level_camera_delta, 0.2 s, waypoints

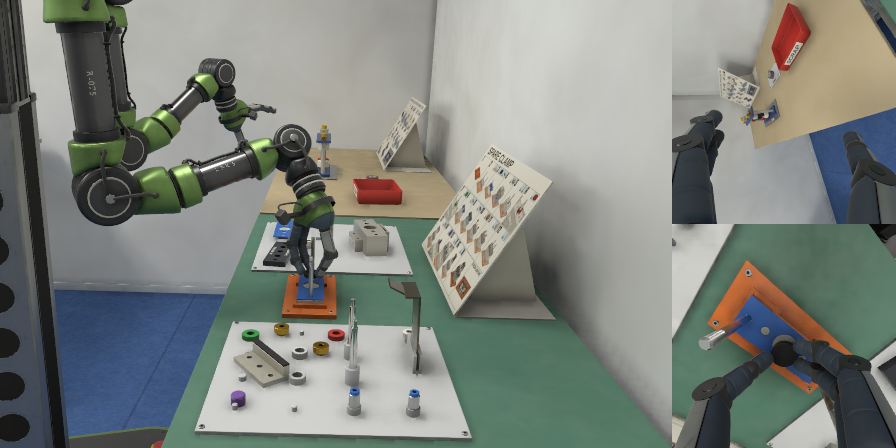R -31 420 1123, 0 100 0, -72 0 70, 21, tips 0 -20 145, 12 18 146, -12 17 146. L -213 256 1801, 55 50 67, -32 87 -38, 126, tips 0 75 145, 12 -74 147, -12 -74 147. Base. Camera 1282, 1 28 96, 100 -4 0

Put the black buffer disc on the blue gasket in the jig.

R500508500501500500485t500508498i500493498m500495498 L500500500 B500500500
